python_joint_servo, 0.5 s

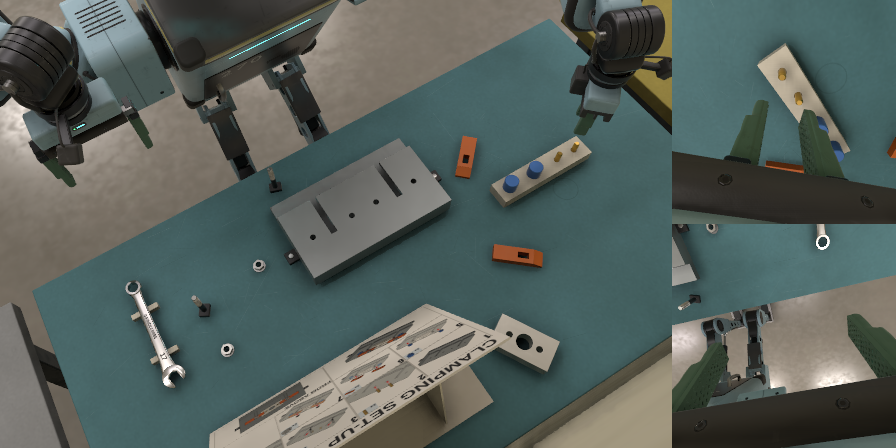R joints 32 126 37 112 138 -103 40, 343 -336 296, 0 0 -100, 0 -100 0, 110. L joints 143 50 -102 73 -78 98 -113, 591 392 123, 0 -1 -100, 69 -73 1, 30. Torso joints 331. Base. Camera 928 -245 1002, -40 17 -90, 51 86 -6
right.servo_j([0.551, 2.207, 0.638, 1.946, 2.408, -1.791, 0.694])
right.gripper.move(0.110)
left.servo_j([2.500, 0.866, -1.778, 1.282, -1.357, 1.707, -1.977])
left.gripper.move(0.030)
torso.move(0.331)
base.move(0.000, 0.000, 0.000)

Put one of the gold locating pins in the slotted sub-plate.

right.servo_j([0.552, 2.209, 0.639, 1.942, 2.410, -1.794, 0.693])
left.servo_j([2.430, 0.893, -1.829, 1.303, -1.388, 1.589, -1.973])
torso.move(0.329)
